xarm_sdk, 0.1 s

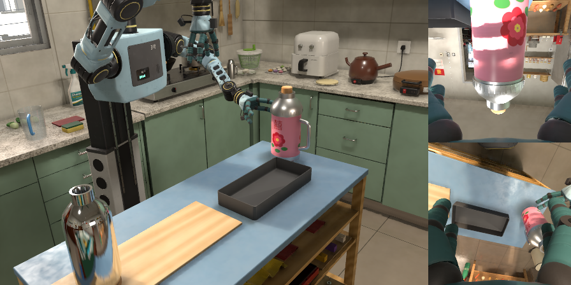R 348 16 416, 0 0 -100, 0 100 0, 112, tips 19 -66 131, 19 66 131, -19 66 131, -19 -66 131. L 491 246 150, 88 -40 -26, 41 91 0, 112, tips 19 80 122, 19 -80 122, -19 -80 122, -19 79 122. Base. Camera 968 -1138 627, -43 82 -38, 90 44 -5
right.set_servo_cartesian([348.2, 16.3, 415.7, -179.9, -0.1, 180.0])
right.set_gripper_position(850)
right.move_thumb(18.6, -65.8, 131.2)
right.move_index(18.6, 65.7, 131.2)
right.move_middle(-18.6, 65.7, 131.2)
right.move_ring(-18.6, -65.7, 131.2)
left.set_servo_cartesian([491.2, 246.1, 150.2, -179.2, 75.0, 156.4])
left.set_gripper_position(850)
left.move_thumb(18.6, 79.6, 122.4)
left.move_index(18.6, -79.5, 122.1)
left.move_middle(-18.6, -79.6, 122.1)
left.move_ring(-18.6, 79.5, 122.2)
base.move(0.0, 0.0, 0.0)

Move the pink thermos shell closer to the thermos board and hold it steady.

right.set_servo_cartesian([348.3, 16.4, 415.6, -179.9, -0.1, 180.0])
left.set_servo_cartesian([524.9, 229.5, 140.5, -179.2, 75.0, 156.3])
left.move_thumb(18.6, 74.6, 125.4)
left.move_index(18.6, -76.1, 124.7)
left.move_middle(-18.6, -76.2, 124.7)
left.move_ring(-18.6, 76.1, 124.7)
